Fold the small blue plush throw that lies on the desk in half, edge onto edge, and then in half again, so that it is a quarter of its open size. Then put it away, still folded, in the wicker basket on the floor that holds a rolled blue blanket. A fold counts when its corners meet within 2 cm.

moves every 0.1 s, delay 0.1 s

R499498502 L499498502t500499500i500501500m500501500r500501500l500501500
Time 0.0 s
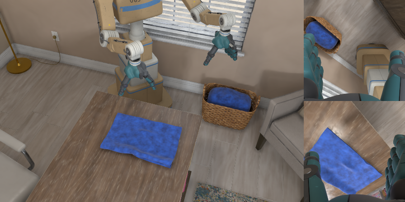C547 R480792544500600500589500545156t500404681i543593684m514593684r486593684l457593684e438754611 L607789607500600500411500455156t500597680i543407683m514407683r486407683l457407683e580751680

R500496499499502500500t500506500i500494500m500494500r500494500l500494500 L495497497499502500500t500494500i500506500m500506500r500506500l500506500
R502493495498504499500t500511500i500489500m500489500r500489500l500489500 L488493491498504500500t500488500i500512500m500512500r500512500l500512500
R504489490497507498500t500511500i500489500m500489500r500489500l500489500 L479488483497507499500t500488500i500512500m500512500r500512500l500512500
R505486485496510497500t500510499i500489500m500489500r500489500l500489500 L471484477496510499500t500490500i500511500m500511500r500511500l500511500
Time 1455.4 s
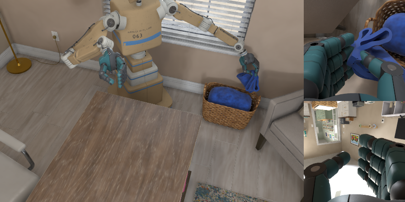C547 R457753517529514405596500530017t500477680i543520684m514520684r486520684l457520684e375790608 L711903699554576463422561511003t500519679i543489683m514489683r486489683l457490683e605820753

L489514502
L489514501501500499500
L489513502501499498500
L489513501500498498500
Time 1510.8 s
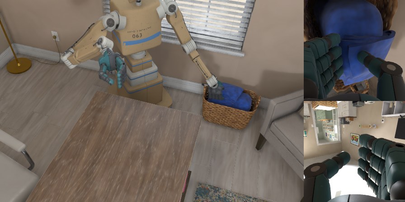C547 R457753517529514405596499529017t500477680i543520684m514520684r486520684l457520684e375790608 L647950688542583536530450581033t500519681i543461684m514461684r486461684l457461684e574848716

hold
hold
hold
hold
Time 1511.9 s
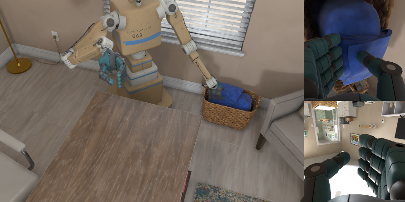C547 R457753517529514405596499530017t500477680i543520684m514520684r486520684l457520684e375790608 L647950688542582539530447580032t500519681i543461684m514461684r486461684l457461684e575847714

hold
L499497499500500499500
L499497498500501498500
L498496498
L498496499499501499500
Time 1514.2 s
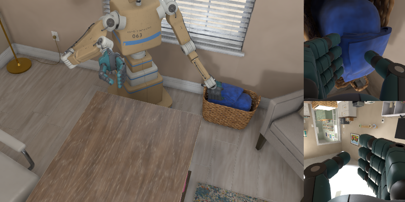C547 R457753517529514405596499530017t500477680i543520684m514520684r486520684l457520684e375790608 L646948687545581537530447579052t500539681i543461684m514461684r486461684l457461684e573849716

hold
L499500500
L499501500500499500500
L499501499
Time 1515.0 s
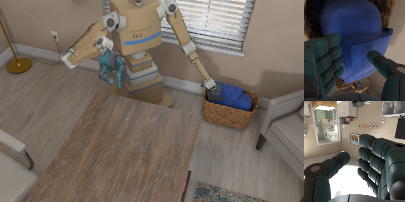C547 R457753517529514405596499530017t500477680i543520684m514520684r486520684l457520684e375790608 L646950686545580539528446579057t500543681i543461684m514461684r486461684l457461684e573847711

L499501503
L500500503
L500500503499500500500
L501499503
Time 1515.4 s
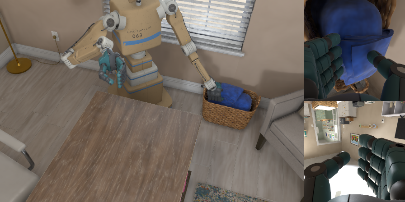C547 R457753517529514405596499530017t500477680i543520684m514520684r486520684l457520684e375790608 L646951687545580539528446579057t500543681i543461684m514461684r486461684l457461684e574847711

L500500504
L500500503
L500500503
L501500503499500500500
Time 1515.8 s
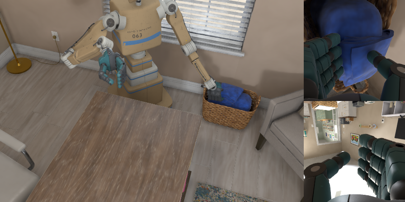C547 R456753517529514405596499530017t500477680i543520684m514520684r486520684l457520684e375790608 L646952688545581539528446580057t500543681i543461684m514461684r486461684l457461684e574847711

L500500503
L499499503
hold
hold
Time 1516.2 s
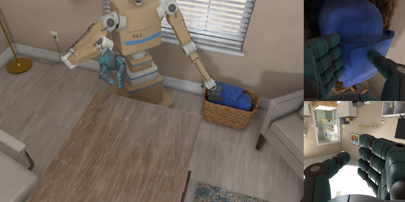C547 R457753517529514405596499530017t500477680i543520684m514520684r486520684l457520684e375790608 L647952688545581538528447580057t500543681i543461684m514461684r486461684l457461684e574847712

hold
L500499502499500500500
L500499503497500501500
L500499503497500501500
L501499503497500501500
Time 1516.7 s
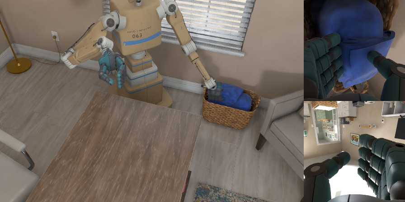C547 R457753517529514405596499530017t500477680i543520684m514520684r486520684l457520684e375790608 L647953689544582536528449581057t500543681i543461684m514461684r486461684l457461684e574848715

L501500503497500501500
L501500503497500501500
L500499502
hold
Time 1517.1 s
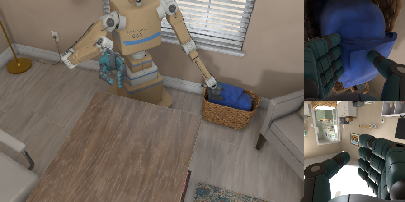C547 R456753517529514405596499530017t500477680i543520684m514520684r486520684l457520684e375790608 L647953690543584533529453583057t500543681i543461684m514461684r486461684l457461684e574848718

hold
Lt500498500
Lt500492500
hold
hold
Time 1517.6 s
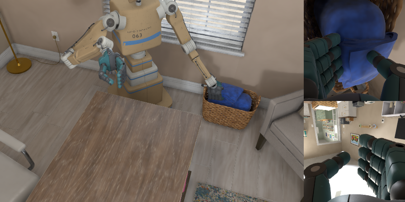C547 R456753517529514405596499530017t500477680i543520684m514520684r486520684l457520684e375790608 L647953690543584533529453583053t500539681i543461684m514461684r486461684l457461684e574848718

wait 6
Lt500491500
hold
Lt500491500
hold
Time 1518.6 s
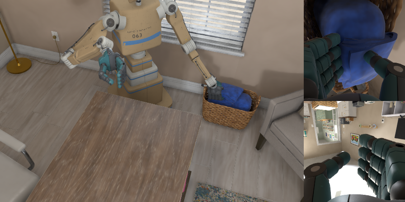C547 R456753517529514405596499530017t500477680i543520684m514520684r486520684l457520684e375790608 L647953690543584533529453583046t500533681i543461684m514461684r486461684l457461684e574848718

Lt500494499
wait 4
Lt500491500
hold
hold
Lt500490499
Lt500490498
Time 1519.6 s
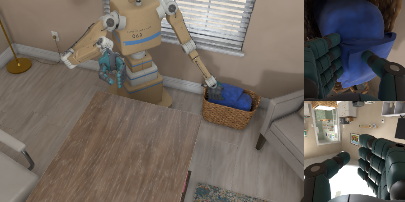C547 R456753517529514405596499530017t500477680i543520684m514520684r486520684l457520684e375790608 L647953690543584533529453583042t500528683i543460684m514460684r486460684l457460684e574848718

hold
hold
hold
hold
hold
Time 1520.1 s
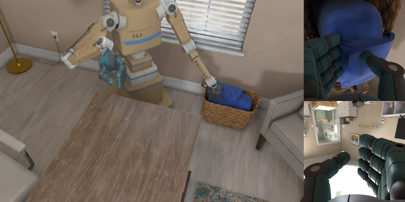C547 R456753517529514405596499530017t500477680i543520684m514520684r486520684l457520684e375790608 L647953690543584533529453583039t500525682i543460684m514460684r486460684l457460684e574848718

hold
L499500501501500499500
L499500501502501498500
L499499500503501498500
L499498501503501498500
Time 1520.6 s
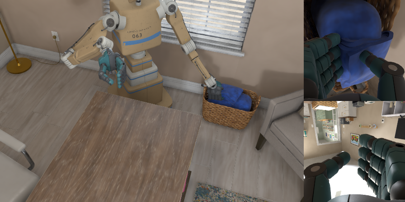C547 R456753517529514405596499529017t500477680i543520684m514520684r486520684l457520684e375790608 L647952690545582535529450581038t500524682i543460684m514460684r486460684l457460684e573848717

L499498501503501498500
L499498501503501497500
L499498499503501497500
L499497499503501497500
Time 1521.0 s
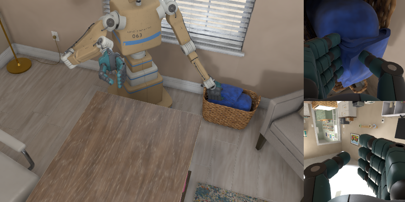C547 R456753517529514405596499529017t500477680i543520684m514520684r486520684l457520684e375790608 L647952690548579538528445579035t500522681i543461684m514461684r486461684l457461684e572848714

L499497500503500498500
L499497501503500498500
L500497500
hold
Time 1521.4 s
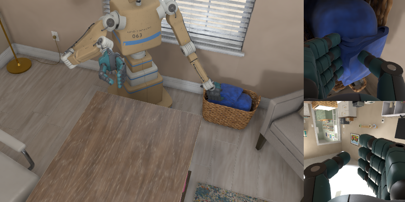C547 R456753517529514405596499529017t500477680i543520684m514520684r486520684l457520684e375790608 L647952689551576541527441576034t500521681i543461684m514461684r486461684l457461684e572847710

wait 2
Lt500506499
hold
Lt500507500
Lt500508500
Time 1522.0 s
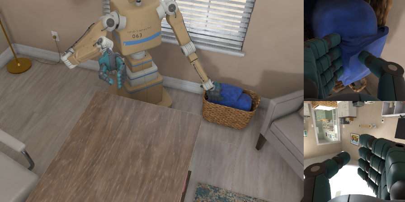C547 R456753517529514405596499529017t500477680i543520684m514520684r486520684l457520684e375790608 L647951689551576541527441576037t500524680i543461684m514461684r486461684l457461684e572847710

Lt500509500
Lt500509500
Lt500509500
Lt500509500
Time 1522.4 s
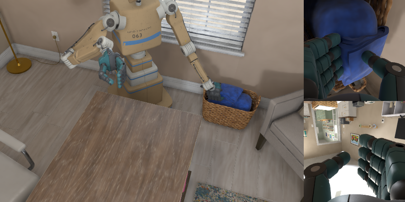C547 R456753517529514405596499530017t500477680i543520684m514520684r486520684l457520684e375790608 L647952689551576541527441576046t500532680i543461684m514461684r486461684l457461684e572847710

Lt500508500
hold
hold
hold
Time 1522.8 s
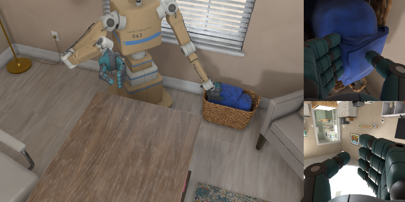C547 R456753517529514405596499530017t500477680i543520684m514520684r486520684l457520684e375790608 L647952689551576541527441576054t500540680i543461684m514461684r486461684l457461684e572847710

L499497500499500500500
L498496498497500501500
L498495497497500502500
L499495497497500502500
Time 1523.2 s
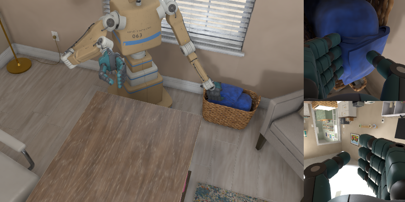C547 R457753517529513405596499530017t500477680i543520684m514520684r486520684l457520684e375790608 L646951688549578539528444578054t500541680i543461684m514461684r486461684l457461684e572849714

L499494497497500502500
L499494499497500502500
L500494498497500502500
L500494499498500502500
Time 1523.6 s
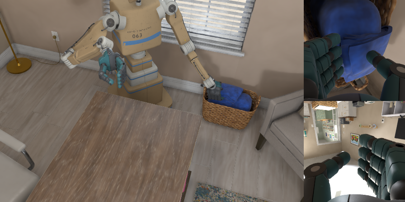C547 R456753517529513405596499530017t500477680i543520684m514520684r486520684l457520684e375790608 L646949687547581535529448580054t500541680i543461684m514461684r486461684l457461684e572849718

L499494499498501502500
L499493499497501502500
L500494499497500502500
L500494499498500502500
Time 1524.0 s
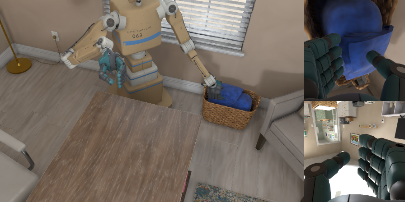C547 R456753517529513405596499530017t500477680i543520684m514520684r486520684l457520684e375790608 L646947686545584532532452582054t500541680i543461684m514461684r486461684l457461684e572850722

L500493498498501502500
L500493498497501502500
L500494499497500502500
L499495499497500502500
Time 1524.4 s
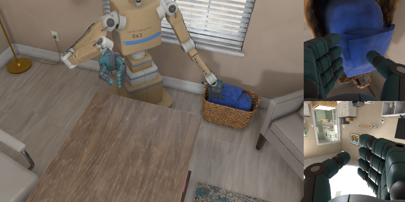C547 R457753517529514405596499530017t500477680i543520684m514520684r486520684l457520684e375790608 L646945685542586528534456583054t500541680i543461684m514461684r486461684l457461684e573850726

L500496499
hold
hold
L500490502
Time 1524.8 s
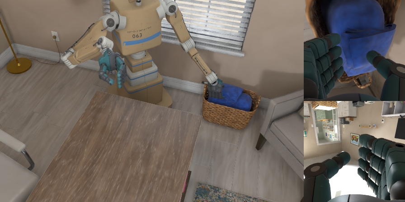C547 R457753517529514405596499530017t500477680i543520684m514520684r486520684l457520684e375790608 L646944685541587527534458584054t500541680i543461684m514461684r486461684l457461684e573850727

L501482504499500501500
L502479507
L503481509498500501500
L504483512498499502500
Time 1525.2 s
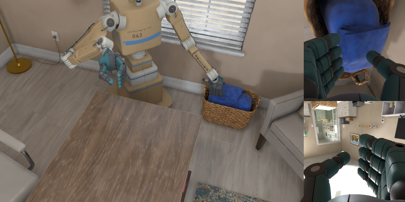C547 R457753517529513405596499530017t500477680i543520684m514520684r486520684l457520684e375790608 L647936687541588525535460585054t500541680i543461684m514461684r486461684l457461684e574850734

L505484514498499502500
L507485516498499502500
L507487517498499503500
L506487516
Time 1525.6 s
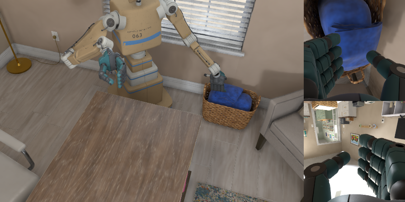C547 R457753517529513405596499530017t500477680i543520684m514520684r486520684l457520684e375790608 L649930693537590522535464586054t500541680i543461684m514461684r486461684l457461684e579847743

L505489514499500502500
L503493508
L501497503
hold
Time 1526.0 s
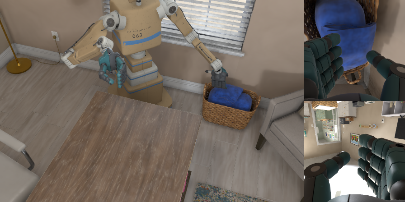C547 R457753517529513405596500530017t500477680i543520684m514520684r486520684l457520684e375790608 L651928697535591522536465587055t500541680i543461684m514461684r486461684l457461684e581845748

hold
L498488498499499501500t500503500i500498500m500498500r500498500l500498500
L495477495498499502500t500509500i500493500m500493500r500493500l500493500
L494468493498499503500t500514500i500487500m500487500r500487500l500487500
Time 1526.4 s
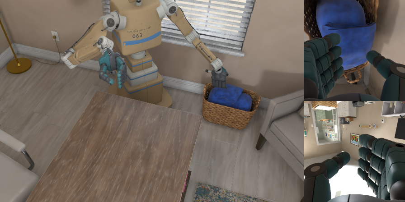C547 R457753517529513405596500529017t500477680i543520684m514520684r486520684l457520684e375790608 L650923696534592520536467587058t500543680i543459684m514459684r486459684l457459684e582843749

L493465491498499504500t500518500i500483500m500483500r500483500l500483500
L492463488498499505500t500520500i500482500m500482500r500482500l500482500
L491464487498500505500t500521500i500481500m500481500r500481500l500481500
L490464485498500505500t500521500i500481500m500481500r500481500l500481500
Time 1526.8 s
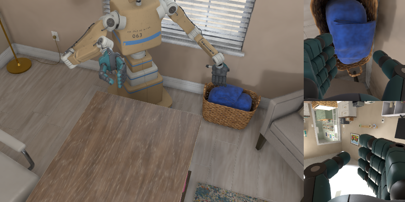C547 R457753517529513405596500529017t500477680i543520684m514520684r486520684l457520684e375790608 L646908691528594517537472589097t500562681i543439684m514439684r486439684l457439684e588839752

L489464485497499506500t500521499i500483499m500483499r500483499l500483499
L490464485497499506500t500518500i500486500m500486500r500486500l500486500
L490464487497500506500t500521499i500483500m500483500r500483500l500483500
L489464488497500505500t500515501i500483500m500483500r500483500l500483500
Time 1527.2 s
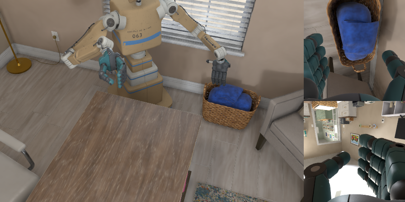C547 R457753517529513405596500529017t500477680i543520684m514520684r486520684l457520684e375790608 L641893684521597513539479590139t500583681i543419684m514419684r486419684l457419684e595832752

L489464489497500505500t500509501
L490470491497500505500t500505500
L493477494498500504500t500504499
L496487497
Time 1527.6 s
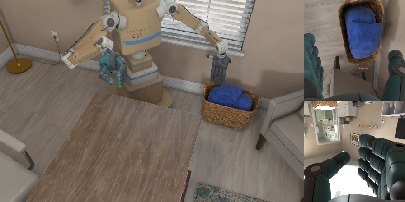C547 R457753517529513405596500529017t500477680i543520684m514520684r486520684l457520684e375790608 L637881680515598509541486590156t500594681i543406684m514406684r486406684l457406684e601826752

hold
hold
hold
hold
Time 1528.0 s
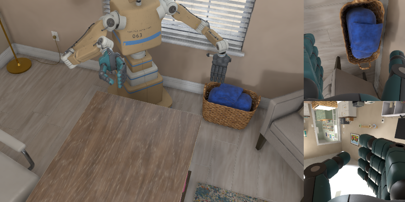C547 R457753517529514405596500529017t500477680i543520684m514520684r486520684l457520684e375790608 L637880680514599509541486590156t500596680i543406684m514406684r486406684l457406684e601825751

hold
hold
hold
hold
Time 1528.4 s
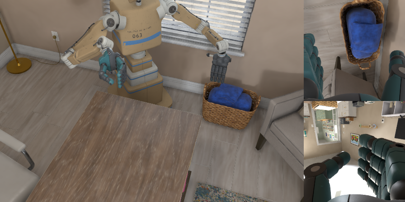C547 R457753517529514405596500530017t500477680i543520684m514520684r486520684l457520684e375790608 L637880680514599509541486590156t500596680i543406684m514406684r486406684l457406684e601825751

hold
hold
hold
hold
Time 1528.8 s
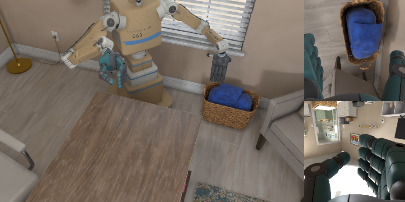C547 R457753517529514405596500530017t500477680i543520684m514520684r486520684l457520684e375790608 L637880680514599509541486590156t500596680i543406684m514406684r486406684l457406684e601825751

done
